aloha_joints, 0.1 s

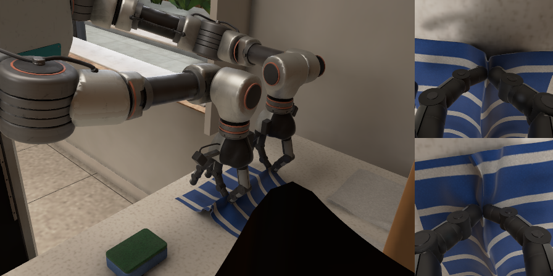R joints 82 -7 -95 69 84 -83 -86, 604 111 45, 0 0 -100, -95 31 0, 0, tips 0 -11 145, 23 85 142, 0 5 146, -23 84 142. L joints 67 37 -64 71 -111 94 16, 639 275 46, 0 0 -100, 98 -22 0, 0, tips 0 13 144, 23 -78 145, 0 -3 146, -23 -77 145. Torso joints 757. Base. Camera 866 -517 535, -40 79 -47, 88 48 5
[1.172, 0.650, -1.121, 1.232, -1.932, 1.644, 0.275, 0.00, 0.000, 0.013, 0.144, 0.023, -0.078, 0.145, 0.000, -0.003, 0.146, -0.023, -0.077, 0.145, 1.434, -0.121, -1.665, 1.200, 1.468, -1.451, -1.495, 0.00, 0.000, -0.011, 0.145, 0.023, 0.085, 0.142, 0.000, 0.005, 0.146, -0.023, 0.084, 0.142, 0.757, 0.000, 0.000, 0.000]

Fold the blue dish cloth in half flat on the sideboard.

[1.188, 0.648, -1.120, 1.225, -1.923, 1.662, 0.254, 0.00, 0.000, -0.002, 0.138, 0.023, -0.078, 0.145, 0.000, 0.021, 0.132, -0.023, -0.078, 0.145, 1.446, -0.125, -1.651, 1.192, 1.482, -1.469, -1.512, 0.00, 0.000, 0.007, 0.136, 0.023, 0.080, 0.144, 0.000, -0.019, 0.132, -0.023, 0.079, 0.144, 0.757, 0.000, 0.000, 0.000]
